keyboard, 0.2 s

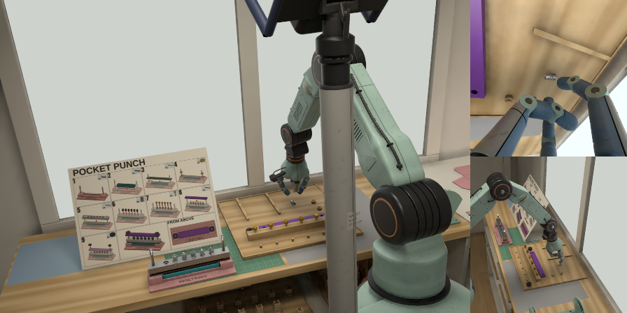R 146 728 1388, -2 97 26, -6 -26 96, 33, tips 0 28 103, 20 11 147, -20 11 147. Base. Camera 787, -3 38 92, 100 7 0

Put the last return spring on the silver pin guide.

> f1 q1 x1
